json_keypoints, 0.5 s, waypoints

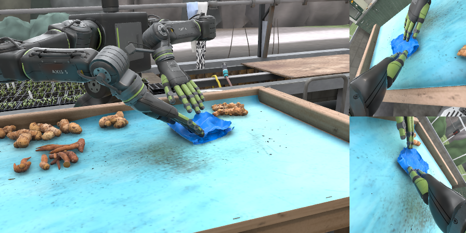R 480 -416 895, 9 -10 -99, 53 84 -4, 29, tips 56 104 74, 27 142 99, 5 154 102, -17 142 102, -40 123 85. L 392 -207 925, -9 4 -99, -91 40 10, 30, tips 55 -104 75, 27 -144 97, 5 -153 102, -18 -145 98, -40 -123 85. Camera 843 -971 1181, -48 82 -31, 87 49 -5
{"right": {"points": [469.7, -404.8, 1014.0, 467.0, -436.9, 895.9, 493.0, -395.9, 894.1], "thumb": [55.9, 104.0, 74.2], "index": [26.5, 141.6, 99.0], "middle": [4.5, 153.7, 101.6], "ring": [-16.9, 141.7, 101.6], "little": [-39.7, 122.9, 85.0]}, "left": {"points": [402.8, -211.9, 1044.3, 368.9, -197.0, 927.5, 414.3, -216.7, 922.4], "thumb": [55.3, -103.7, 74.5], "index": [26.8, -143.7, 96.9], "middle": [4.6, -153.2, 102.1], "ring": [-17.7, -144.9, 97.8], "little": [-39.8, -122.8, 85.2]}}

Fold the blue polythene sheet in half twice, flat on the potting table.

{"right": {"points": [469.6, -404.8, 1013.8, 466.9, -437.0, 895.7, 492.8, -396.0, 893.9], "thumb": [55.8, 104.3, 74.3], "index": [26.3, 141.9, 98.8], "middle": [4.8, 153.7, 101.6], "ring": [-17.6, 143.8, 99.1], "little": [-39.7, 122.7, 85.2]}, "left": {"points": [403.7, -211.0, 1019.9, 370.1, -196.2, 903.0, 415.3, -215.9, 898.0], "index": [26.8, -143.6, 97.0], "ring": [-17.8, -144.4, 97.9], "little": [-39.5, -122.0, 86.0]}}
